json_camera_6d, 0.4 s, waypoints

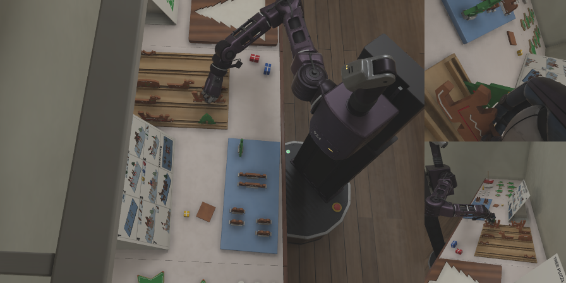R -15 -170 1573, -41 32 85, -2 93 -36, 3, tips 12 32 104, 19 48 105, 5 48 104, -8 34 50, -17 33 45. Base. Camera 1485, 0 -37 -93
{"arm": {"position": [-0.015, -0.170, 1.573], "rotation": [0.912, 0.168, 0.375, -0.022, 0.931, -0.364], "gripper": 0.003, "thumb": [0.012, 0.032, 0.104], "index": [0.019, 0.048, 0.105], "middle": [0.005, 0.048, 0.104], "ring": [-0.008, 0.034, 0.050], "little": [-0.017, 0.033, 0.045]}, "base": [0.000, 0.000, 0.000]}

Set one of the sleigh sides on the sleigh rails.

{"arm": {"position": [-0.016, -0.171, 1.571], "rotation": [0.912, 0.168, 0.374, -0.022, 0.931, -0.364], "gripper": 0.000, "thumb": [0.014, 0.047, 0.098], "index": [0.018, 0.040, 0.101], "middle": [0.004, 0.041, 0.101], "ring": [-0.009, 0.035, 0.048], "little": [-0.017, 0.034, 0.043]}, "base": [0.000, 0.000, 0.000]}
